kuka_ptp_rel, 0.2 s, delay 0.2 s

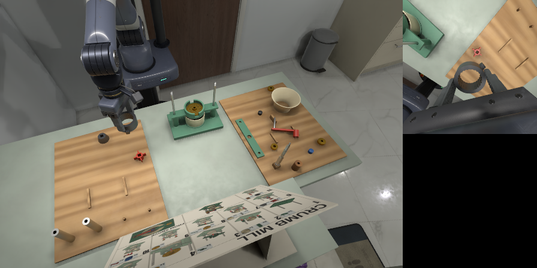R joints 14 32 74 0 73 -70, 532 -117 1027, 0 -1 -100, 83 -56 1, 65. Torso joints 495. Base. Camera 1039 -62 1582, -53 22 -82, 38 93 0

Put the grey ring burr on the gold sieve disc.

PTP_REL {A1 -3.63, A2 -2.77, A3 -0.67, A4 -0.17, A5 3.48, A6 4.11}
GRIP(57.5)
